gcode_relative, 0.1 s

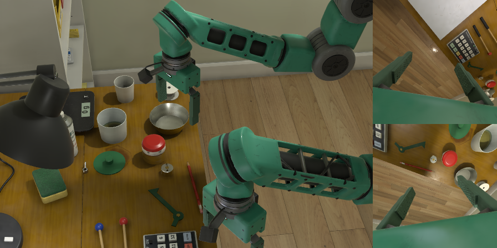R 268 -404 207, 0 0 -100, 3 -100 0, 104. L 475 -3 253, 0 0 -100, 0 -100 0, 104. Base. Camera 969 463 1205, -47 -56 -69, -76 65 -1

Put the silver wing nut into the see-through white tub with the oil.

T1 G91 G1 X14.9 Y-10.8 Z-6.0 A0.0 B0.0 C2.8 S64.0
